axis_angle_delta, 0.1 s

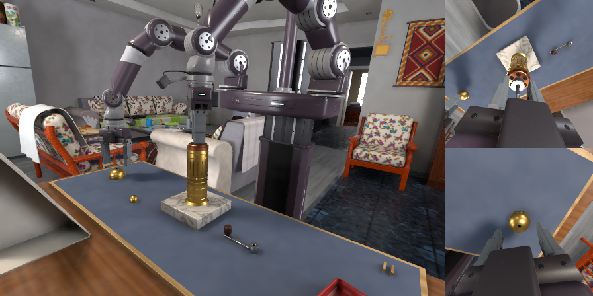R 491 -366 76, 0 0 -100, 49 -87 0, 72. L 469 14 224, 0 -1 -100, 64 77 0, 40. Base. Camera 894 413 344, -78 -58 -25, -61 79 5

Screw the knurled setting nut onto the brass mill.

right position: 0.0 0.0 0.0
left position: 0.0 0.0 0.1; rotation: 0.90 0.15 0.41 0.2
base: 0.0 0.0 0.0
